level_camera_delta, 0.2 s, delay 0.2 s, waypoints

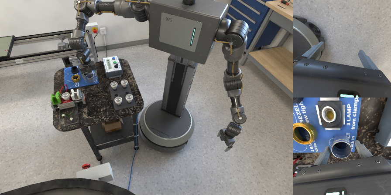R -403 931 969, 0 100 0, 87 0 50, 78. L 588 1212 579, 0 100 0, 20 0 -98, 110. Base. Camera 1730, 2 77 64, 100 -2 0

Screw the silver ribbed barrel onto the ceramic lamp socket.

R500500500500501500461 L500500500500500500500 B500500501
